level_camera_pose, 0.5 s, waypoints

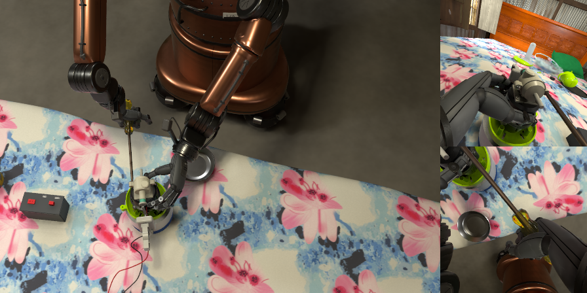R -169 1126 641, 86 50 9, -49 87 -9, 0, tips 15 41 99, 17 33 54, 5 31 53, -9 30 52. L -163 1136 454, -87 35 -35, -37 1 93, 55, tips 13 -4 106, 17 -71 106, 3 -72 105, -10 -75 102. Camera 1273, 1 89 45, 100 -1 0
R458782410586550509451587491000t500500500i500500500m500500500r500500500 L459784363413535465463501593055t500500500i500500500m500500500r500500500

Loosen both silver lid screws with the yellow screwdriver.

R452787409545589507412546487000t500502499i500503494m501502494r500502496 L459784364413535465462501593040t503459492i499526495m500513497r500505500
